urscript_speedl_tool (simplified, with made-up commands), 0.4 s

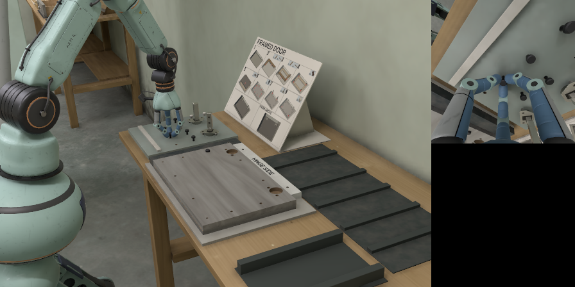R -188 679 1605, 1 100 -1, 78 0 62, 9, tips 0 -12 146, 11 6 146, -11 7 146. Base. Camera 699, -2 41 91, 100 5 0

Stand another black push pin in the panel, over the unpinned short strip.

speedl(in_tool([-0.001, 0.002, -0.031, 0.00, 0.00, 0.00]), a=5)
rq_move(255)
set_thumb([0.000, 0.000, 0.000])
set_index([0.000, 0.000, 0.000])
set_middle([0.000, 0.000, 0.000])
set_base([0.000, 0.000, 0.000])
